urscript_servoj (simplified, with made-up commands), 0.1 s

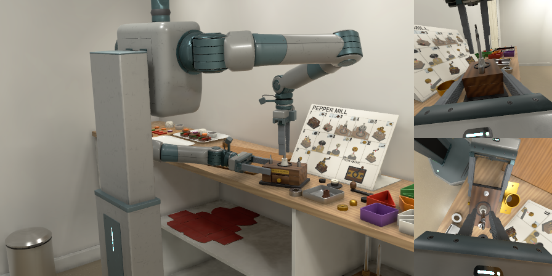R joints 92 30 -116 115 80 -67 -28, 510 -121 133, 0 0 -100, 91 42 0, 38. L joints 7 23 -46 97 109 -22 90, 492 -78 58, 40 -91 -8, -92 -40 0, 100. Torso joints 880. Base. Camera -842 -1400 607, 59 78 -22, 79 -61 -3
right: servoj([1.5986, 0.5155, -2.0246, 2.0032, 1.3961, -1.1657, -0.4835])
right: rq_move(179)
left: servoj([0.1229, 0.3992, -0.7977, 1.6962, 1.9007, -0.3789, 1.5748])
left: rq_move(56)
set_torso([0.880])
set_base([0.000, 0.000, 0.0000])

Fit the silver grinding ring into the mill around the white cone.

right: servoj([1.6081, 0.5536, -2.0271, 1.9936, 1.4091, -1.1635, -0.5352])
left: servoj([0.1250, 0.4014, -0.8056, 1.6999, 1.8900, -0.3609, 1.5882])
left: rq_move(76)
set_base([0.000, 0.000, -0.0002])
